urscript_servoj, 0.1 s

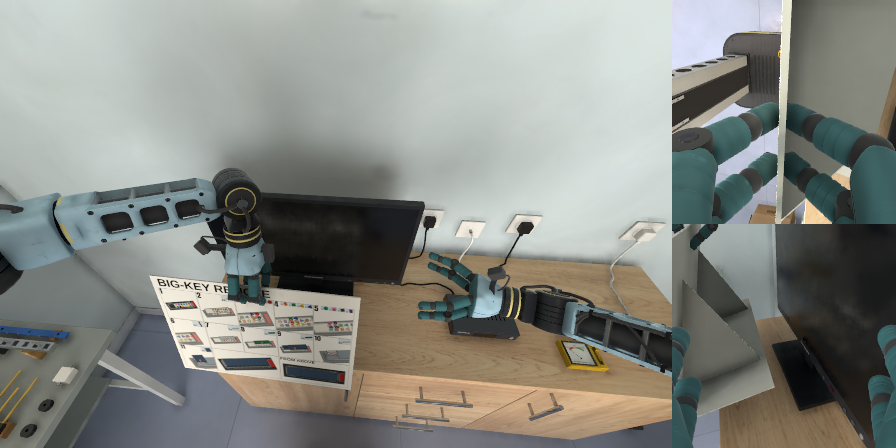R joints 64 63 -106 88 13 48 134, 475 -162 1110, 27 95 -17, 96 -28 0, 112, tips 19 -66 131, 19 66 131, -19 67 131, -19 -66 131. L joints 85 52 -96 108 -83 90 56, 395 197 1140, -27 0 -96, 96 1 -27, 0, tips 18 5 129, 19 -8 130, -19 -9 129, -19 4 130. Torso joints 930. Base. Head 6 46. Camera 135 8 1631, 69 7 -72, 10 -99 0
servoj([1.1165, 1.1020, -1.8545, 1.5388, 0.2305, 0.8332, 2.3473]) # right
rq_move(0) # right
set_thumb([0.019, -0.066, 0.131]) # right
set_index([0.019, 0.066, 0.131]) # right
set_middle([-0.019, 0.067, 0.131]) # right
set_ring([-0.019, -0.066, 0.131]) # right
servoj([1.4922, 0.9021, -1.6766, 1.8786, -1.4420, 1.5744, 0.9827]) # left
rq_move(255) # left
set_thumb([0.018, 0.005, 0.129]) # left
set_index([0.019, -0.008, 0.130]) # left
set_middle([-0.019, -0.009, 0.129]) # left
set_ring([-0.019, 0.004, 0.130]) # left
set_torso([0.930])
set_base([0.000, 0.000, 0.0000])
set_head([0.1009, 0.7997])

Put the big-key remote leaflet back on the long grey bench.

servoj([1.5166, 0.9051, -1.6613, 1.8799, -1.4148, 1.6053, 0.9836]) # left
rq_move(254) # left
set_thumb([0.018, -0.010, 0.121]) # left
set_index([0.019, 0.021, 0.111]) # left
set_middle([-0.019, 0.017, 0.113]) # left
set_ring([-0.019, -0.022, 0.113]) # left
set_base([0.000, 0.000, 0.0001])
